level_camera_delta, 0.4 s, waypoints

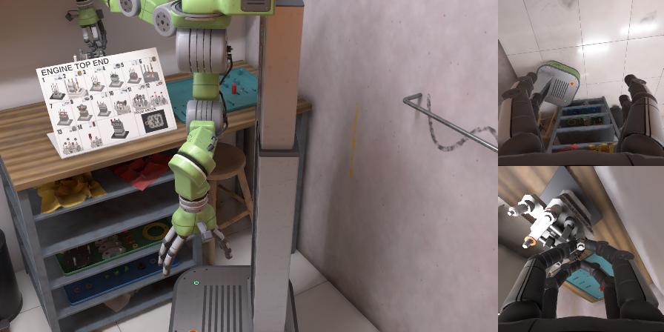R -550 756 1989, 19 98 -1, 11 -1 99, 6, tips 18 -11 146, 18 11 145, -18 3 146, -18 -6 145. L -102 857 942, 0 100 0, -92 0 -40, 126, tips 18 74 147, 18 -74 147, -18 -74 147, -18 74 147. Base. Camera 1782, 1 54 84, 100 -2 0

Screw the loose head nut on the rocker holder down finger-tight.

R500500498500515500494t500527483i502462474m500462471r500537472 L501499500500500500500 B500500499
